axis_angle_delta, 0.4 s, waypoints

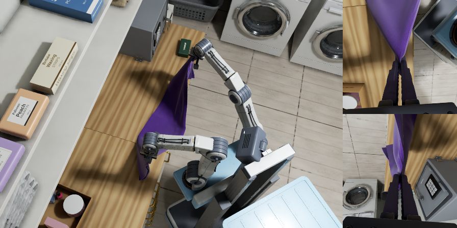R 828 -83 1167, 38 -9 -92, 64 75 19, 5. L 428 390 1079, 0 1 -100, -70 -71 -1, 4. Camera -146 737 2822, 38 -29 -88, -48 -87 8

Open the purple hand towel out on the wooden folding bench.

right position: 0.6 -0.8 0.2; rotation: 0.96 -0.08 -0.26 0.7
left position: -7.9 4.1 5.0; rotation: 0.20 0.98 0.08 0.7; gripper: 0.0
